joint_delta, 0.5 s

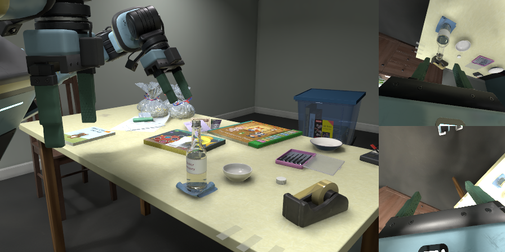R joints 153 47 -85 116 -61 104 -107, 411 -200 273, 0 0 -100, 0 100 0, 110. L joints 151 51 -94 115 95 -74 37, 534 178 248, 43 -24 -87, 49 87 0, 58. Torso joints 286. Camera 579 -611 376, -3 97 -25, 100 2 -2

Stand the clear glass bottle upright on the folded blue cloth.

done
